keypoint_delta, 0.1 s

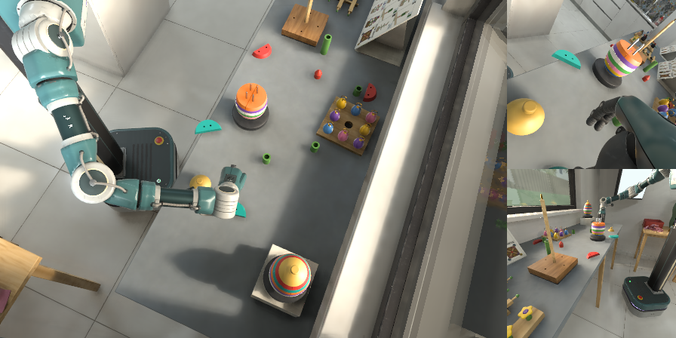R -39 1170 414, 0 100 2, 16 -2 99, 58, tips 15 10 125, 23 83 126, 6 83 125, -10 40 66, -21 39 59. Base. Camera 2061, 3 93 38, 100 -4 0

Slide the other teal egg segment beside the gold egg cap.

R512508463497499503503501493t500500500i500500500m500499500r500501500l500500500 B500500500
